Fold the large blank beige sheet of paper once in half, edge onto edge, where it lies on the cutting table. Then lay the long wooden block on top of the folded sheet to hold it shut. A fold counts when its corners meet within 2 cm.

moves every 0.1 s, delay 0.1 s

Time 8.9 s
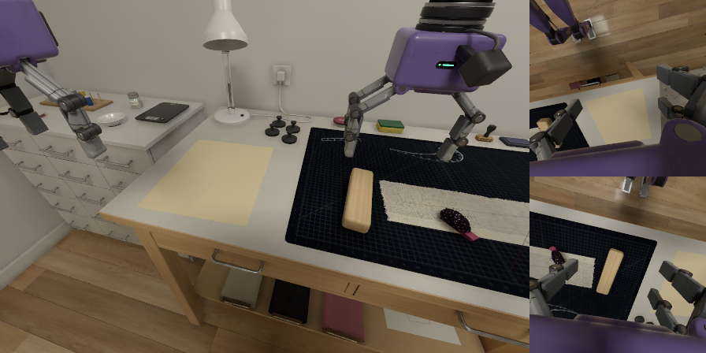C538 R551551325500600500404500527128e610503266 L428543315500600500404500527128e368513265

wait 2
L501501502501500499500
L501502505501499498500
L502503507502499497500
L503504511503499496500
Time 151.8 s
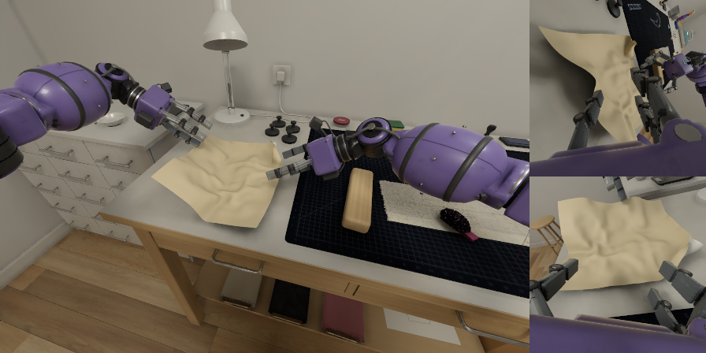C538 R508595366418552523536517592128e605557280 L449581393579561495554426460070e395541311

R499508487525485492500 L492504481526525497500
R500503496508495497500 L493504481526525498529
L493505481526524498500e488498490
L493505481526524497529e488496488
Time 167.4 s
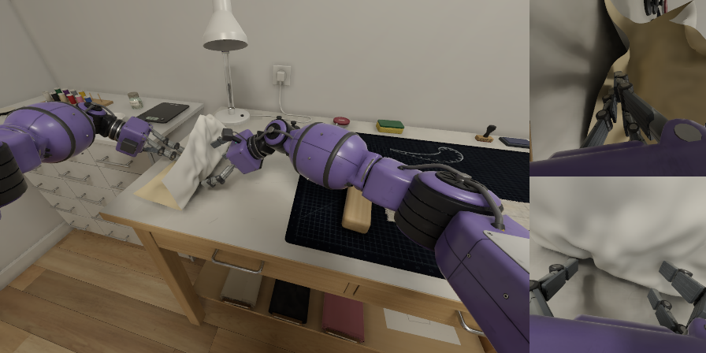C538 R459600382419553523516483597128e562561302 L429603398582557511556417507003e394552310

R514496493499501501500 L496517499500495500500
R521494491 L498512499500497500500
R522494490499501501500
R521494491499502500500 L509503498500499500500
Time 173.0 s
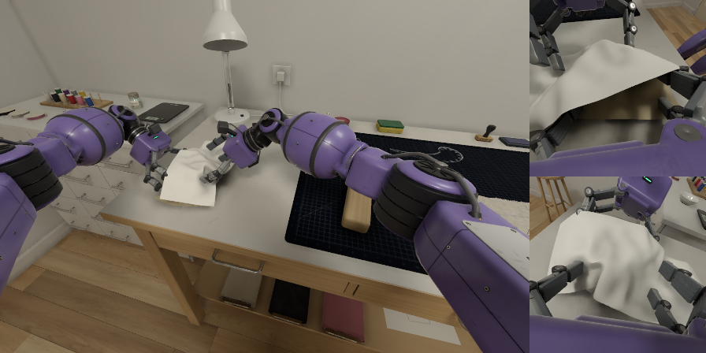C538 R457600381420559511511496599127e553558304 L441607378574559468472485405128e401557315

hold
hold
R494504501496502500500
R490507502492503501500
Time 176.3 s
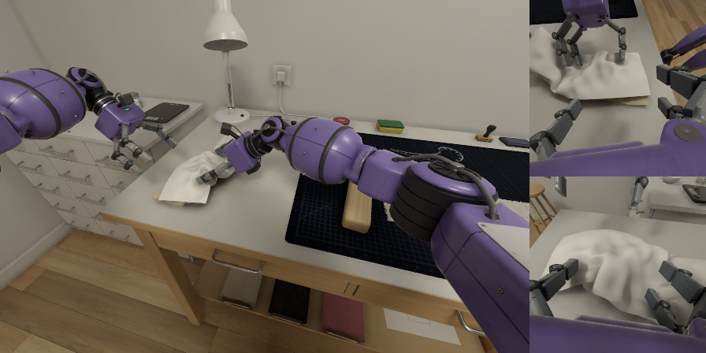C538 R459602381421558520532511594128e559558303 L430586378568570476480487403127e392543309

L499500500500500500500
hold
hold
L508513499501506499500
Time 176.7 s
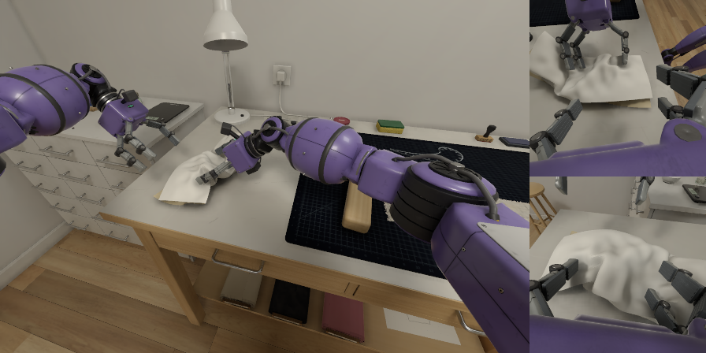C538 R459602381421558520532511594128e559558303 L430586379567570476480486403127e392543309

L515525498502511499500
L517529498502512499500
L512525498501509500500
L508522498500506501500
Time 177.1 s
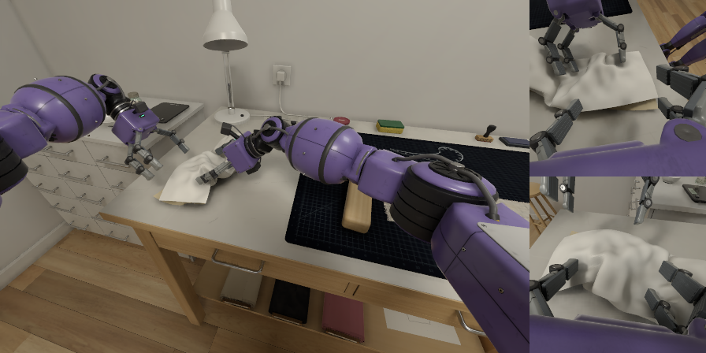C538 R459602381421558520532511594128e559558303 L435595377565569468466489407127e398549313

L505519499499504501500
L503517500
L501517501498500501500
L500517500
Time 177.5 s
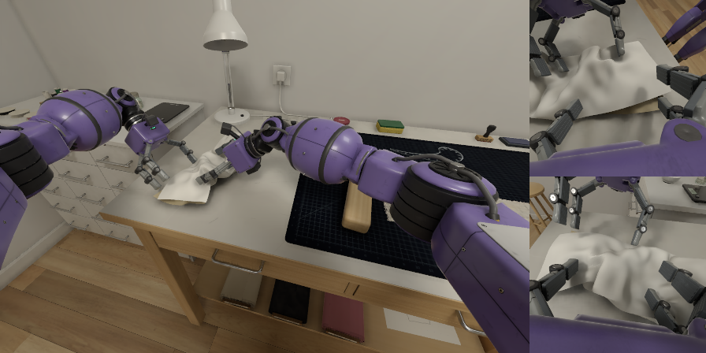C538 R459602381421558520532511594128e559558303 L437603377562570464461488409127e402553315

L501515500498500501500
L501509500
hold
hold
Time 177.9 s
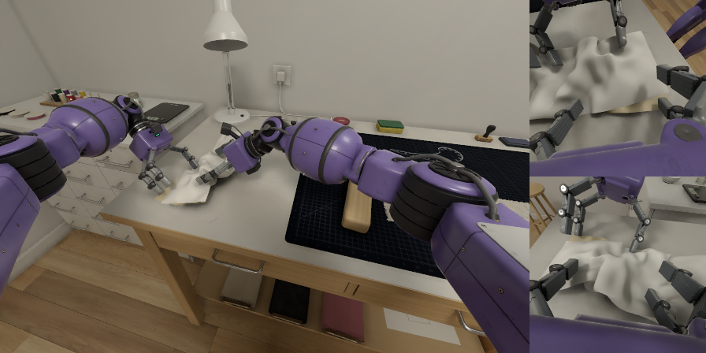C538 R459602381421558520532511594128e559558303 L437607377562569463462486409128e403554317

L500505500499500501500
hold
hold
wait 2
R499498500503500499500
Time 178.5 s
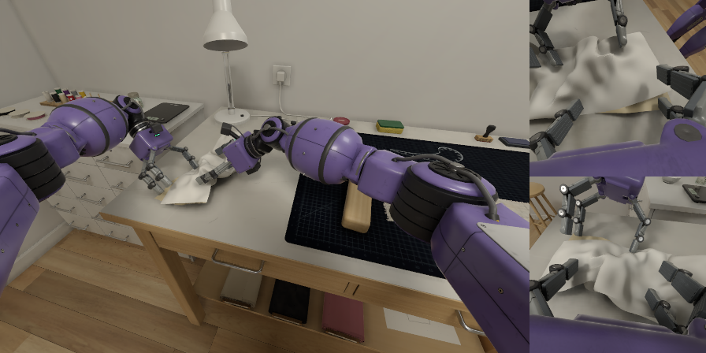C538 R459602381421558520532511594128e559558303 L437607377562570464462486409128e403554317

R497493499509500496500
R492493498514505492500
R487498495517509489500e502447505
R487502493515508490500 L499505499
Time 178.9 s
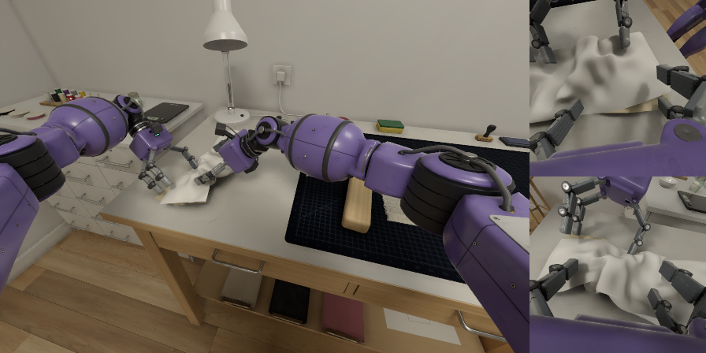C538 R456600380428561533536493593128e561545304 L437607377562570464462486409128e403554316

R491504495511505492500e484456503
R493507496509504492500e486477501
R494509497510504492500 L500505500
R494511498511504491500
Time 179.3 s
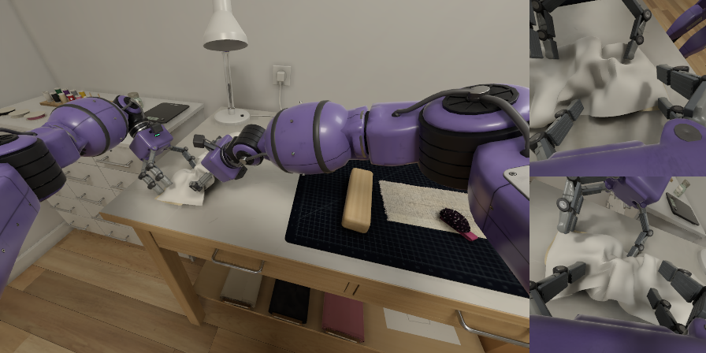C538 R452601377439562549541472587125e556533305 L437607377561570463461486409128e403554317

R496509501508503494500
hold
R497504506501502499500
R492504508500503499500
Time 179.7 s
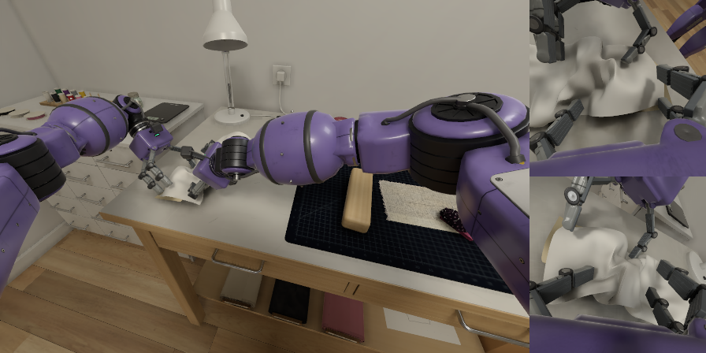C538 R451603377444561556541462583123e555536306 L437607377561570464462486409128e403554317

R489503509500504500500
R489502510501504500500
R493503508501503500500
hold
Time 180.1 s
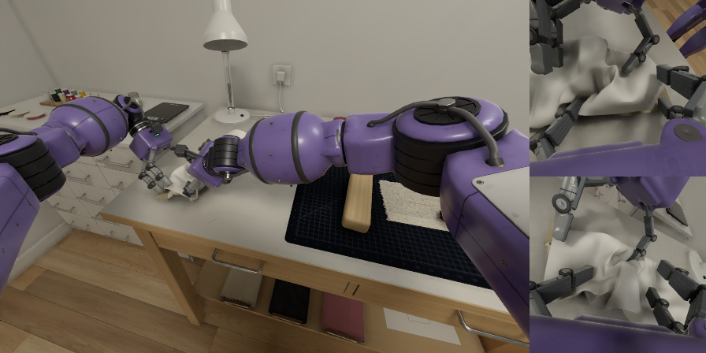C538 R447603380447562558544461581123e550538306 L437607377561570463462486409128e403554317

hold
hold
hold
hold
hold
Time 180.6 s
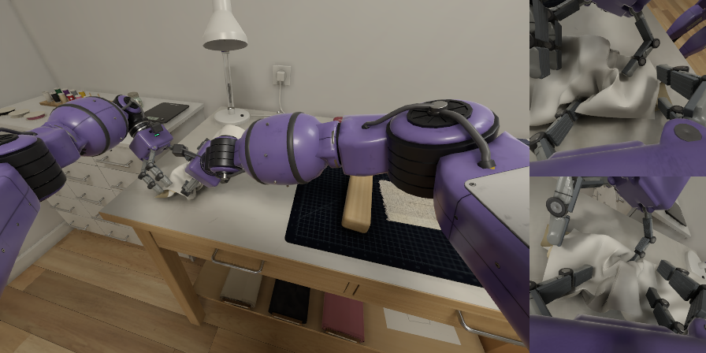C538 R447603380447561559544461581124e550538306 L437607377561570463462486409128e403554317

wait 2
R504502498500499500500
R508502494500498500500
R510503493500497500500e512496499
R511503492500496499500e514494498
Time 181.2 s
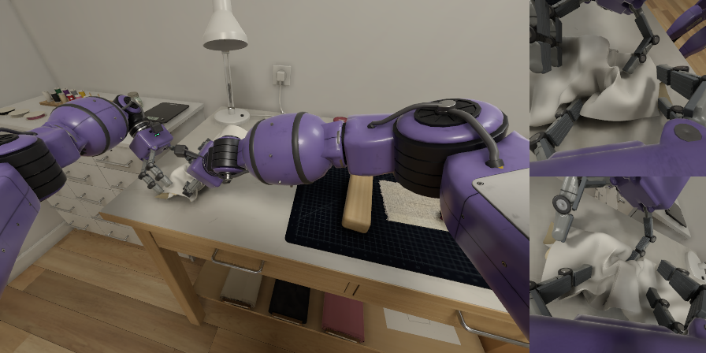C538 R449603378445561557543461582124e553537306 L437607377561570463461486409128e404554317

R511502492500496499500e515497498
R511503493500496499500e513496498
R506502496e509497498
hold
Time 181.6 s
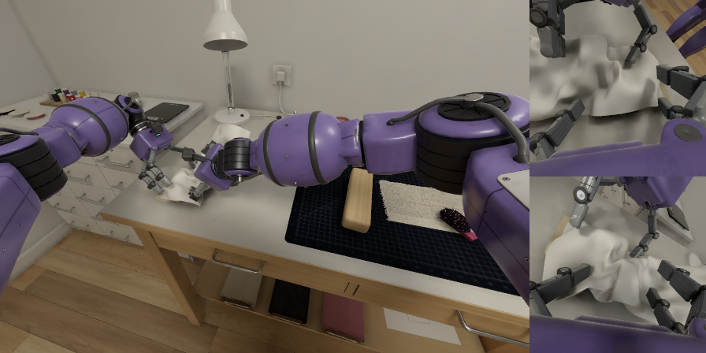C538 R453604374443561554537460584125e558535305 L437607377561570463461485409128e404554317

hold
hold
hold
hold
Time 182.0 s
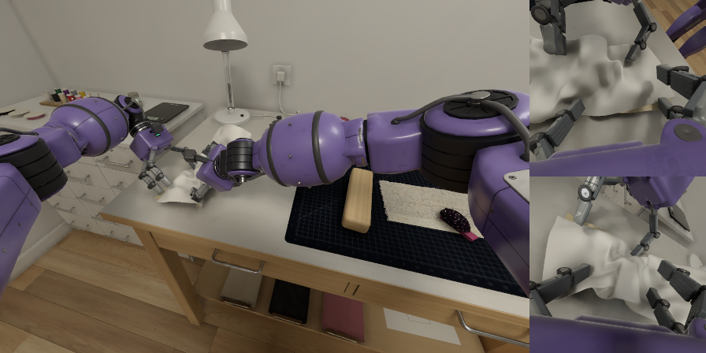C538 R453603374442561554537460584125e558535305 L438607377561570463461485409128e404554317

hold
hold
hold
hold
R499502502
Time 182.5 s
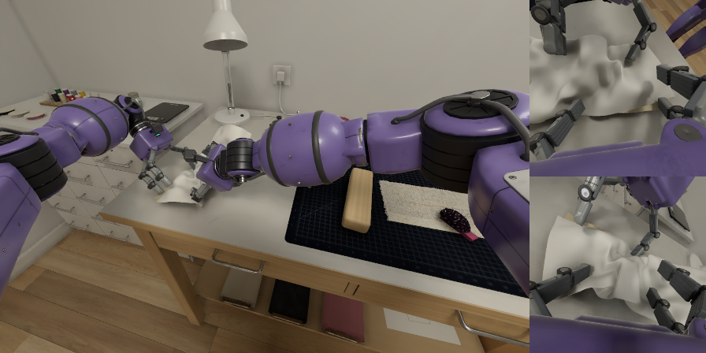C538 R453603374442561554537461584125e558535305 L438607377561570463461485409128e404554317

R498502504
R497501505500501500500
R497501505
R498502504500501500500
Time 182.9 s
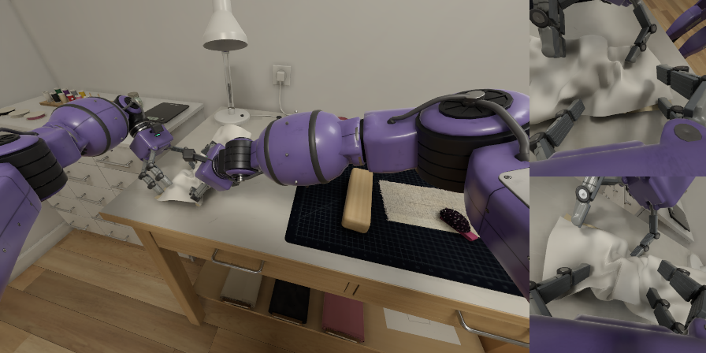C538 R452604375443561554537461584125e557535305 L437607377561570463461485409128e404554317

L499504500499500501500
L500501501495500504500
L500497501490499506500
R500501503 L503497500489495506500
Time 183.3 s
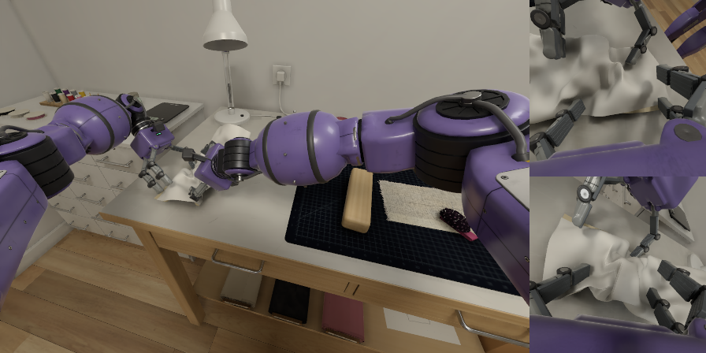C538 R452604375443561554538461584125e557535305 L438606378558570459462478410127e409554320

L505499498493492505500
L503502497499492501500
R499501501 L502505496503493498500
L502508497507495496500
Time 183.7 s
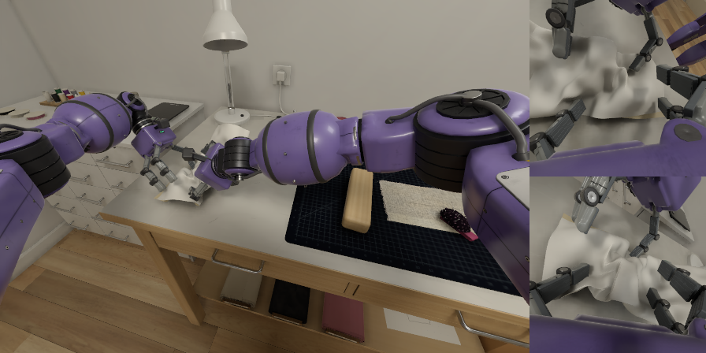C538 R452604375443561554538461584125e557535305 L439606377561570464473476407128e402553316

R500501502500501500500 L501509497508498495500
L500507498505499496500
hold
hold
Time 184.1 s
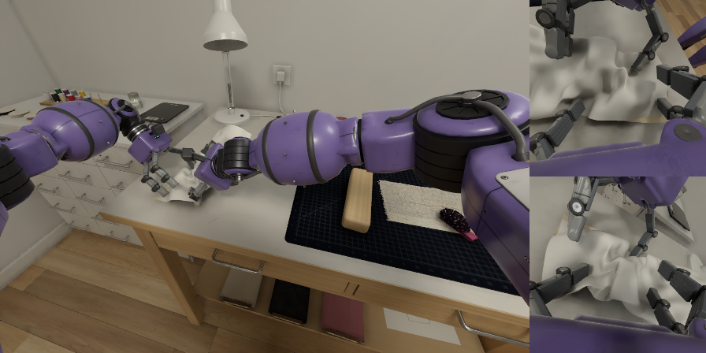C538 R452603376443561555538461584125e557536305 L440607377566570472475485404128e395554311

hold
hold
hold
hold
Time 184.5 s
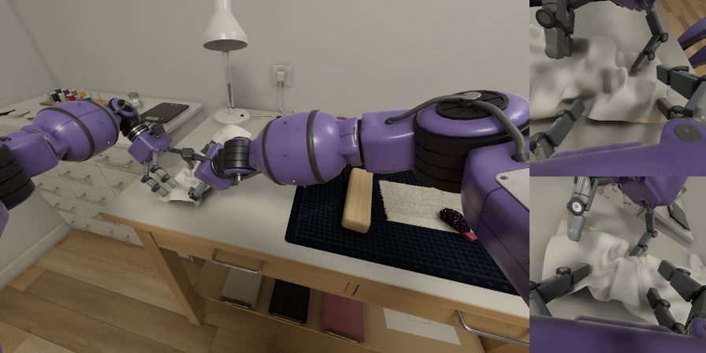C538 R452603375443562555538461584125e557536305 L440607377566570471474485405128e395554311

hold
hold
hold
hold
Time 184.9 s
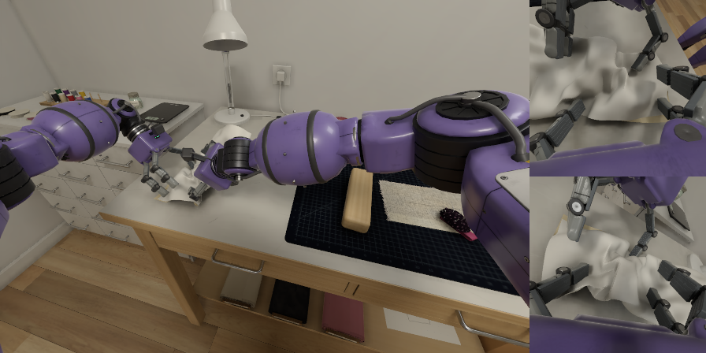C538 R452603375443562554538461584125e557536305 L440607377566570471474485405128e395554311

hold
hold
R503491501499500501500
R507479499498500501500
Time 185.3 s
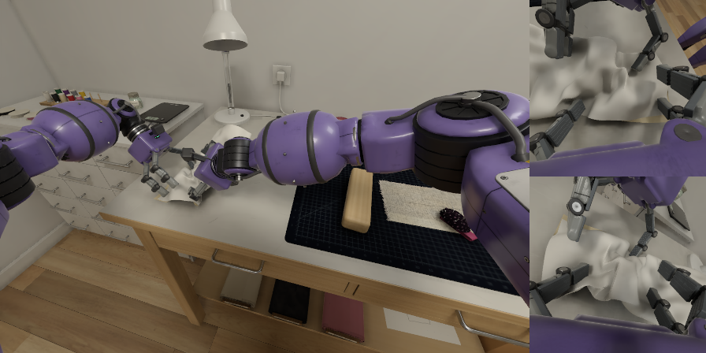C538 R452602375443562554538462584126e557534305 L440607376566570471474485405128e395553311

R512470497497500501500e512469495
R518468494496501500500e513462493
R526467492495503499500
R534470490494506499494
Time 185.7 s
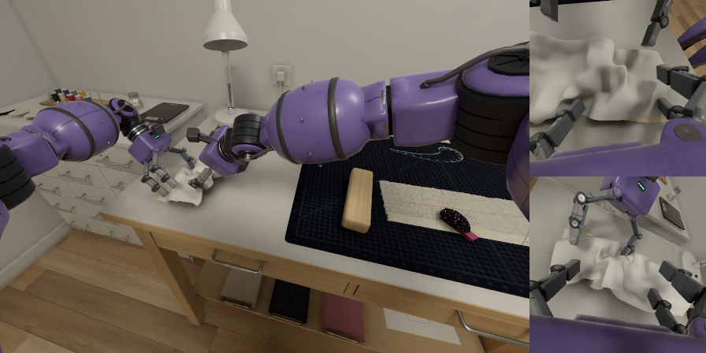C538 R460588373444564552540466585128e564520302 L440607377566570471474485405128e395554311

R543477487492513500500e531472484
R551485484490520501488e534480483
R557492482490526502500e537486481
R561496481489529503483e535489480 Le499498499
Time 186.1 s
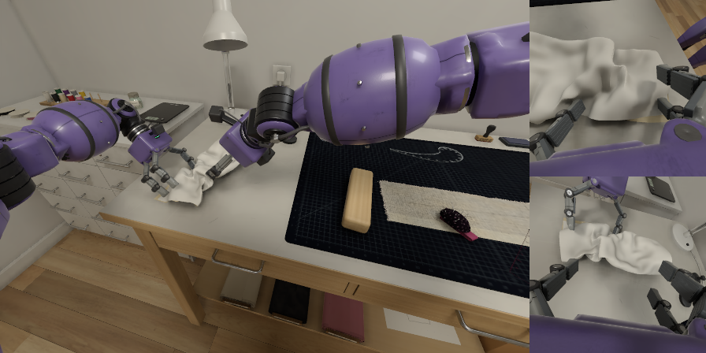C538 R482581365457570557563478574117e579511294 L440607377566570471474485405128e395554311

R562498481489530503500e533489479
R562498481489531502494e529488479
R563499480488531502500e527489478
R563498480488531503494e526490477
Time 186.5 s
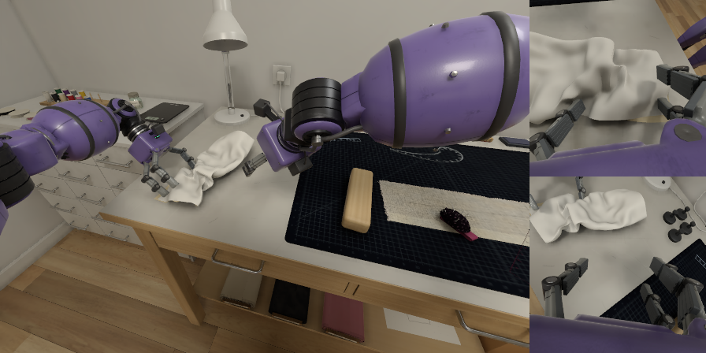C538 R508579356481578560591491541104e593506285 L440607377566570471474485405128e395553311

R563499480488531503500e525490476
R563498480489531503494e522491476
R563498479489531502500e522492475
R561499479489530502494e521495476
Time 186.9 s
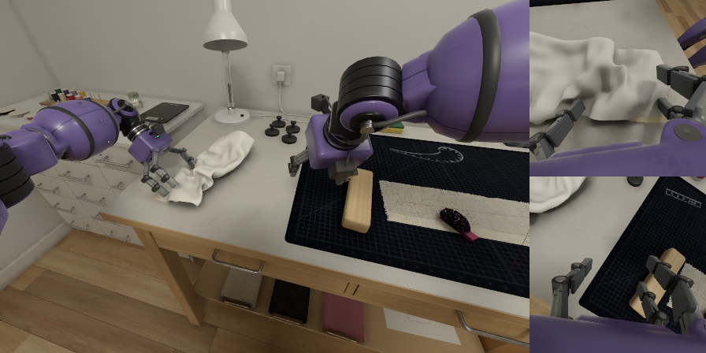C538 R535578347502586550600500497092e604503273 L440607377566570471474485405128e395553311

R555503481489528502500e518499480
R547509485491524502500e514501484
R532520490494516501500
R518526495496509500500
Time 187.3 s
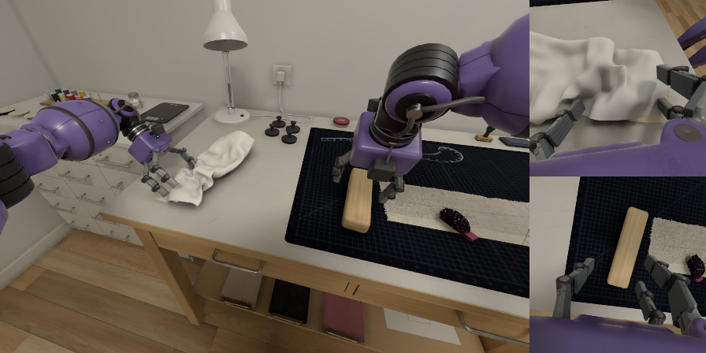C538 R555582340513592537593501464086e610504266 L440607377566570471474485405128e395553311

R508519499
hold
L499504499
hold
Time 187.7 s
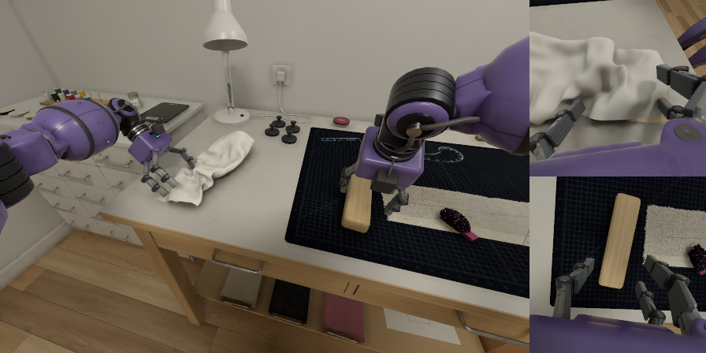C538 R557587339514593535592500461086e611506267 L440607376566570471474485405128e395553311

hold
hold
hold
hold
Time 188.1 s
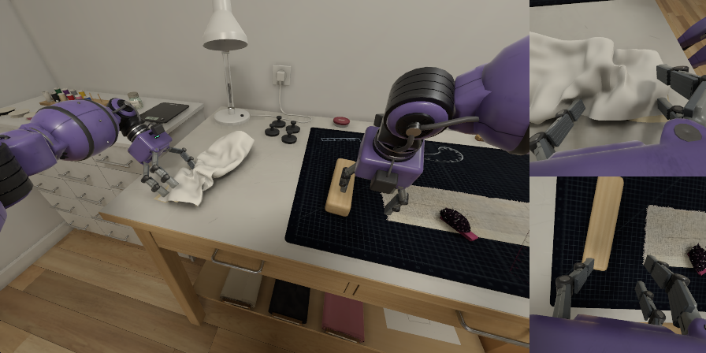C538 R557587339515593535592500461086e611506267 L440607376566570471474485405127e395553311

hold
R494502516
R488503531
R485505536
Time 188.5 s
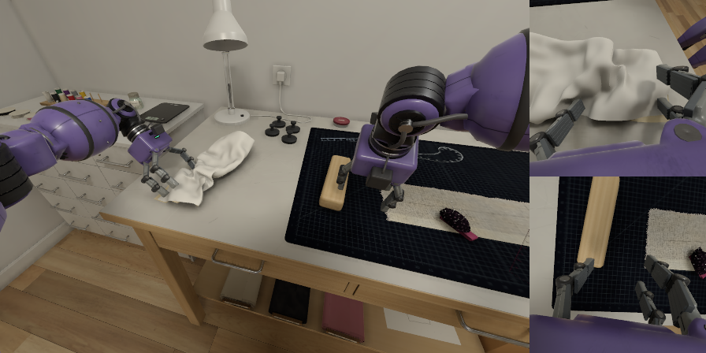C538 R555587346515593534592500461086e607507272 L440607376566570472474485404128e395553311

R486505535
R489508529e483506519
R492513523e485506516
R495518515
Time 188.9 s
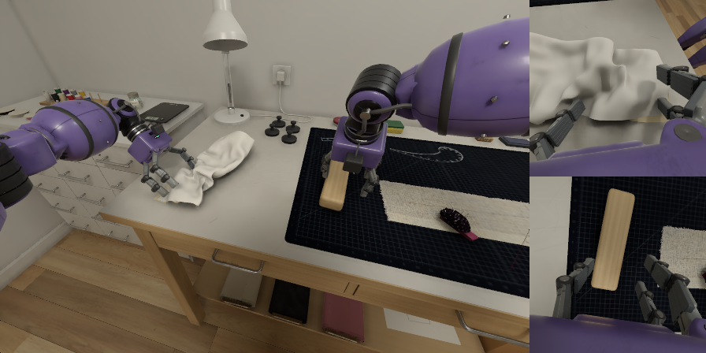C538 R550591358515593534592500461086e599510281 L440607376566570471474485405127e395553311

R497521508
R499523503
R500521501
R500513500
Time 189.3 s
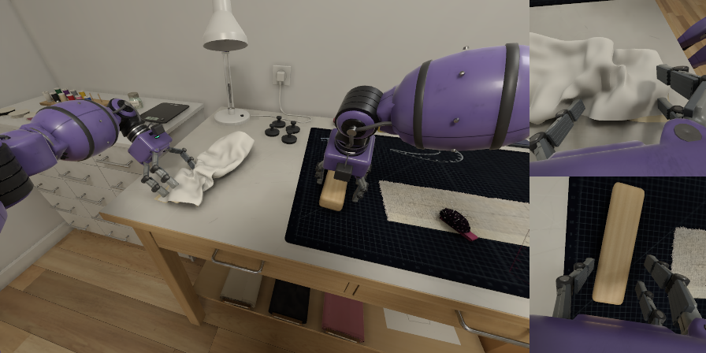C538 R549600360515593534592500461086e598515284 L440607376566570471474485405128e395553311

hold
hold
R500500500500500500460
hold
hold
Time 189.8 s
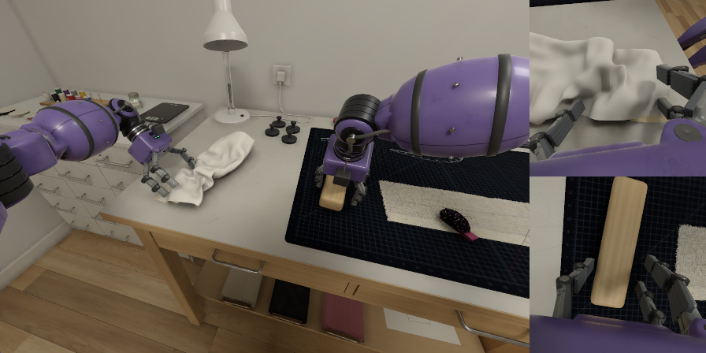C538 R549601360515593535592500461086e598515284 L440607376566570471474485405128e395553311

hold
hold
hold
hold
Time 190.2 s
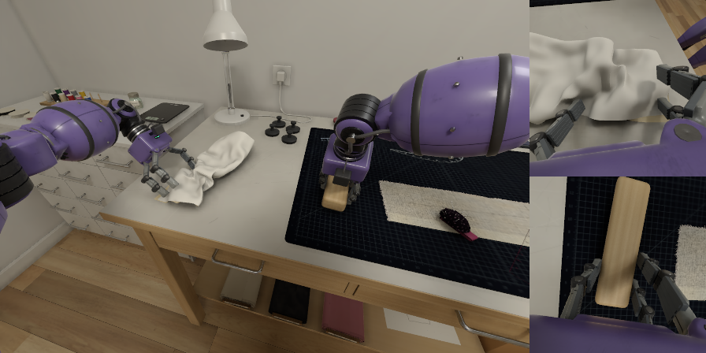C538 R549601360515593535592500462060e598515284 L440607376566570471474485405128e395553311

hold
hold
hold
R500485501
R498469501
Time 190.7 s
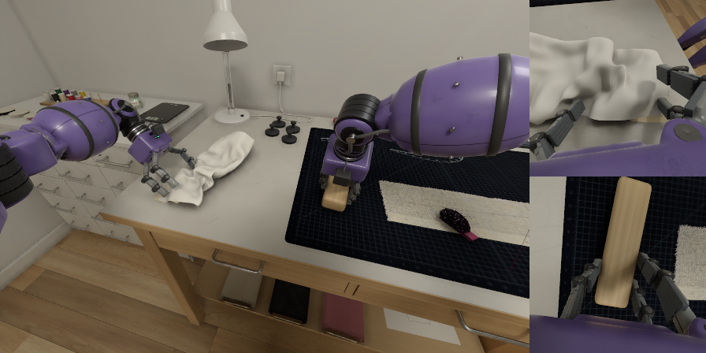C538 R549600360515593534592500461060e598514284 L440607376566570471474485405128e395553311

R489461502e496479495
R477466500e487481502
R460474500e475486512
R447482500e466489518
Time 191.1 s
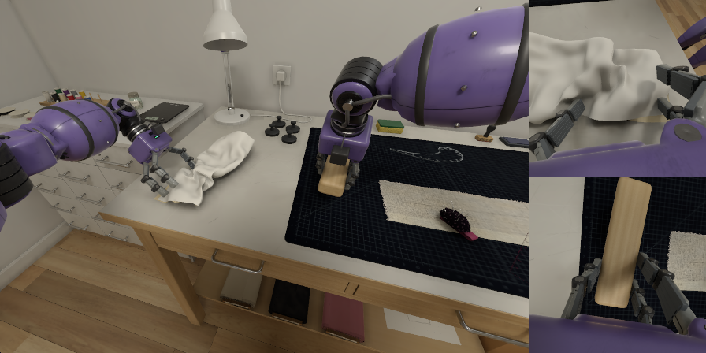C538 R540585360514593534592500461060e592507285 L440607376566570471474485405128e395553311

R438487500e458491521
R436488500501500500500e455493520
R435489499e452494518
R436489500e450496516
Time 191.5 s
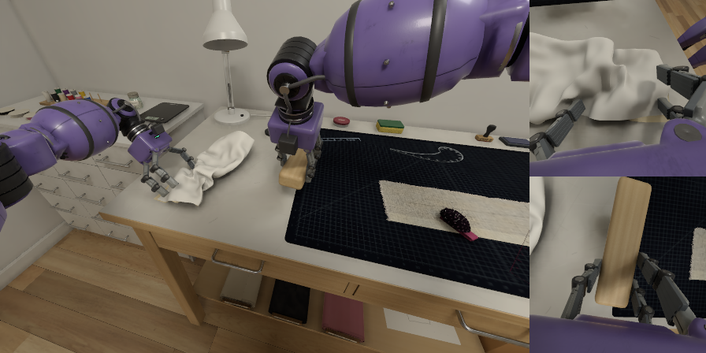C538 R513580360515593534592500461060e572504294 L440607376566570471474485405128e395553311

R438493502501500500500e448499514
R441495504e449502511
R445499507e450506509
R448501509e451508506
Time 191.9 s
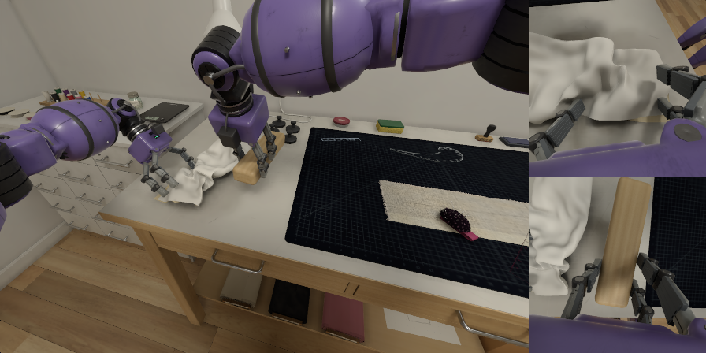C538 R487578361515593534592499460060e550505300 L440607376566570471474485405128e395553311

R449503510e450511504
R450504511e448513501
R450504511
R454503510
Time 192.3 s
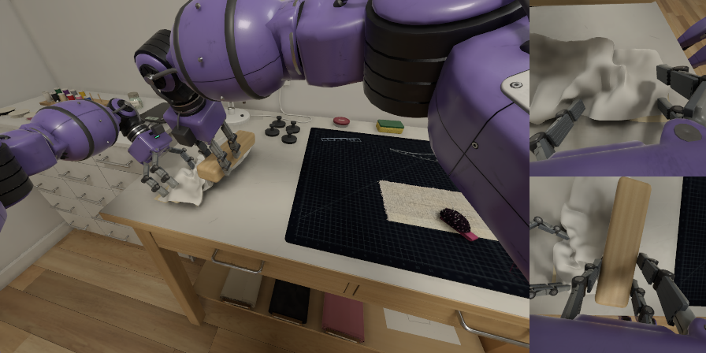C538 R465580366515593533592499460060e526512300 L440607376566570471474485405128e395553311

R471502507
hold
R502499502
L500505500
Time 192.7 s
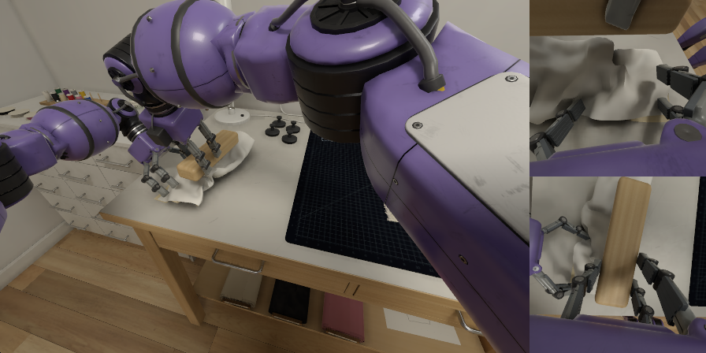C538 R457581367515593534592500461060e518515299 L440607376566570471474485405128e395553311

hold
R499499501
hold
Re503508503
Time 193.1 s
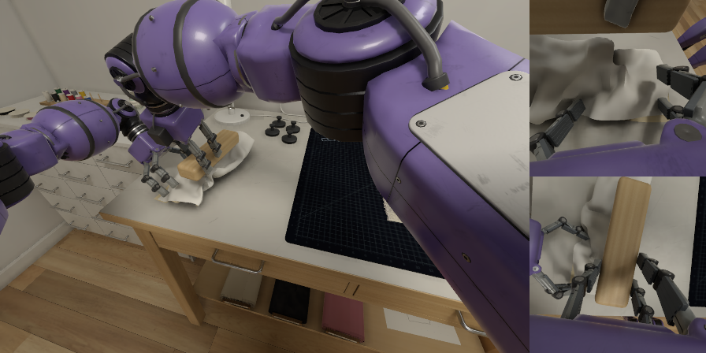C538 R458581367515593534592500461060e518515299 L440607376566570471474485405128e395553311

hold
R500505501e503513504
R500516501e503515504
R500525500
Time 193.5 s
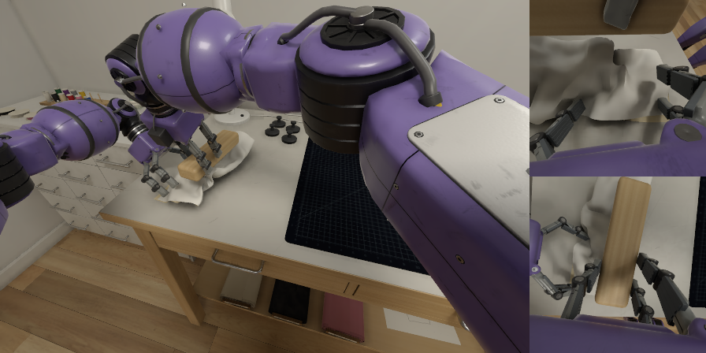C538 R458584367515593534592500461060e519521301 L440607377566570471474485405128e395553311

R499524500
R499521500
R499517500
R499517501
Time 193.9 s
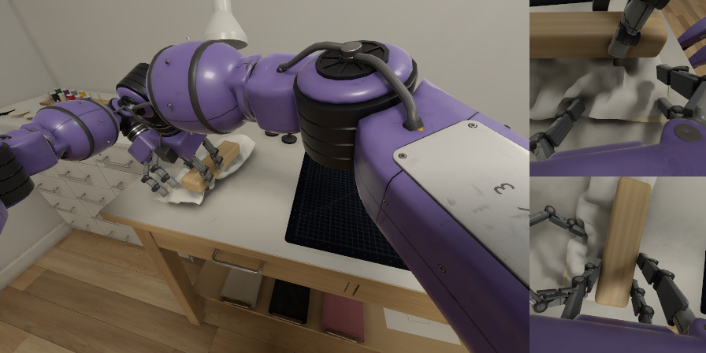C538 R458592368515592535592500460060e519525302 L440607377566570471474485404128e395553311

R499518501
R499518501
R499519500
R499519499 L500505499
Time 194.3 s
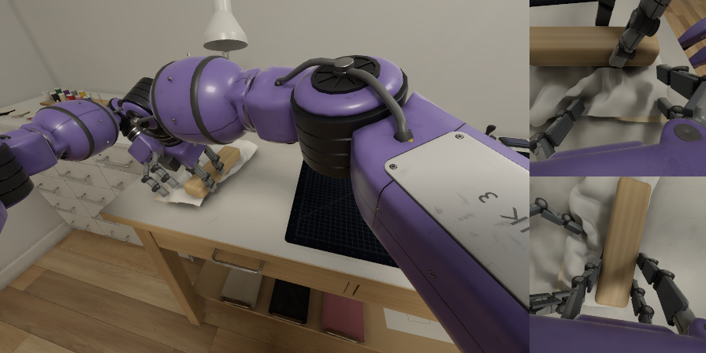C538 R458597368515592536592501461060e519528303 L439607377566570472475485404128e395553311

R499516500
R499513500
hold
hold
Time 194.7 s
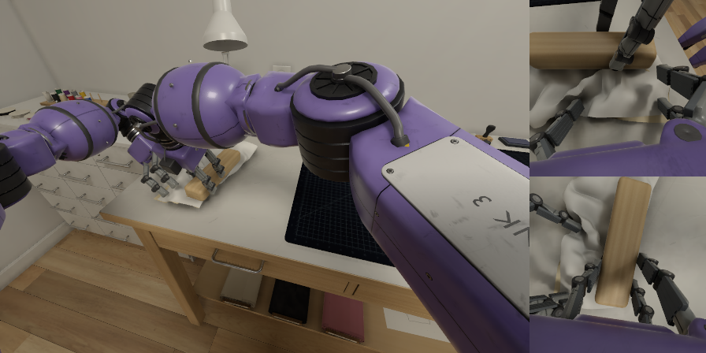C538 R458598368515592536592500461060e519528303 L439607377566570472475486404128e395553311

hold
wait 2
R499507500 L499497500
R499504500 L496489501
L487481505501499500500
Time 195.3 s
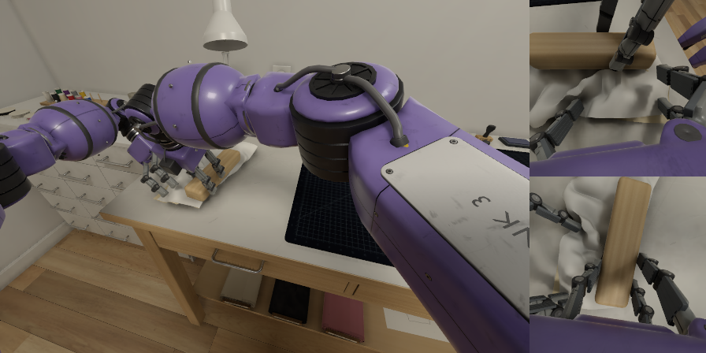C538 R458598368515592536592500461060e519528302 L439606376566570472475485404127e394551310

L478478508502497500490
L478480515502493500500
L485484523503489500471
L495487531504485500500
